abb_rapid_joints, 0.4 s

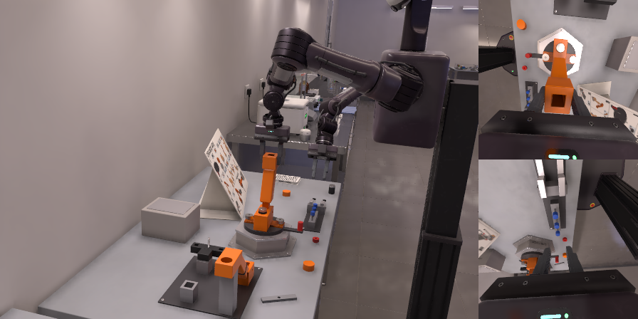R joints 76 74 -110 123 -41 6 37, 326 -153 982, -4 57 -82, -100 -8 -1, 31. L joints 111 26 -117 106 -67 13 84, 453 84 1090, 0 -3 -100, 100 9 0, 46. Torso joints 879. Base. Camera 43 1473 1525, 34 -90 -29, -93 -36 4
T_ROB_R: MoveAbsJ [76.1,73.6,-110.1,123.1,-40.9,6.0,37.2], vmax, fine, tool0;
T_ROB_R: g_MoveTo 30.7;
T_ROB_L: MoveAbsJ [111.1,25.7,-116.9,106.0,-66.6,13.5,83.7], vmax, fine, tool0;
T_ROB_L: g_MoveTo 45.9;
Set_torso [878.5];
Set_base [0.0,0.0,0.0];

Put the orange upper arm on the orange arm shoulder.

T_ROB_L: MoveAbsJ [110.1,25.4,-117.3,105.4,-66.2,12.9,83.5], vmax, fine, tool0;
T_ROB_L: g_MoveTo 35.8;
Set_base [-0.1,-0.1,0.0];
